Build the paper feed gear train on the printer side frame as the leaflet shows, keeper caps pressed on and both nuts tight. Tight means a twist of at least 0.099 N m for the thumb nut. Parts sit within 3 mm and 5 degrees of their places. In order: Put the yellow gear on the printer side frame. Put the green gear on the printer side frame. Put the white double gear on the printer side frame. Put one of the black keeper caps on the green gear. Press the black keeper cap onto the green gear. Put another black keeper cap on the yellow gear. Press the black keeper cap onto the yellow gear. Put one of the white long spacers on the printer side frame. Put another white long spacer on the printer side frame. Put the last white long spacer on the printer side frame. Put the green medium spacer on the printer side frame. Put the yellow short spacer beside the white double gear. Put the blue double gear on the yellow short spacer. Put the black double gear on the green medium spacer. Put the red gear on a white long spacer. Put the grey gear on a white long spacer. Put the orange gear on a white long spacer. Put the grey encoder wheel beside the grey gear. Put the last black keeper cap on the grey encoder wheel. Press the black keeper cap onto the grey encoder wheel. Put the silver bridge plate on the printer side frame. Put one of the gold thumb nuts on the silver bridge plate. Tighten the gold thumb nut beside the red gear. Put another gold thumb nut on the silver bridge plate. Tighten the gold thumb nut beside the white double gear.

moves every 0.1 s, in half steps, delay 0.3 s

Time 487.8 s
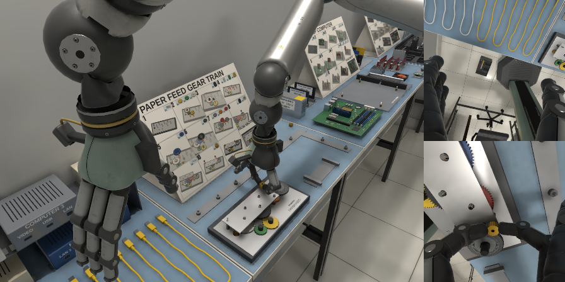C533 R523639406500600500459500591011t500483629i523591639m500512630r477590639e562520449 L469573319500600500549500587126t500576645i523426647m500426647r477426647e520475265

R504498500500594500500e505522512
R504500500500592500500e505524514
R504500500500584500500e503520510
R504500500500566500500e502514506
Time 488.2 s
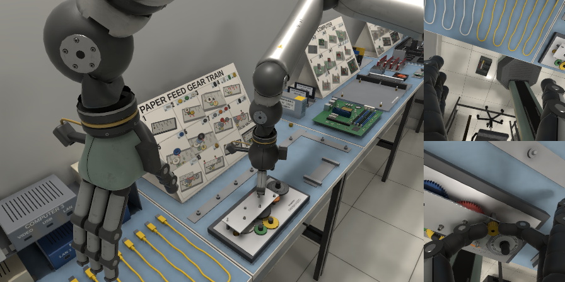C533 R523639406500600500536500593011t500483629i523589640m500512630r477587640e564525453 L469573319500600500549500587126t500576645i523426647m500426647r477426647e521476265

R504500500500542500500
hold
hold
hold
